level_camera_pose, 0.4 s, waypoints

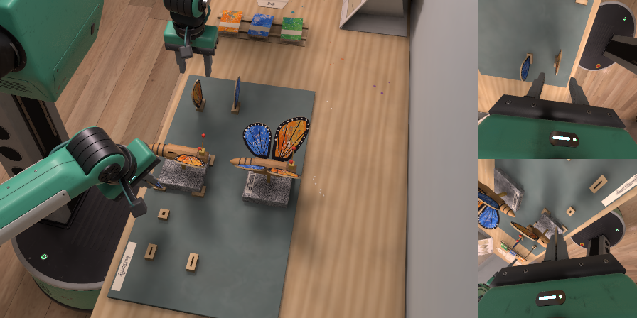R -190 861 600, 24 89 38, -73 42 -54, 2. L -114 868 922, 1 100 6, -98 0 19, 50. Camera 1015, -1 80 60, 100 1 0
R453715400524589538427542446002 L471717481501600506402500519050

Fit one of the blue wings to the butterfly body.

R455715409520580556454559433000
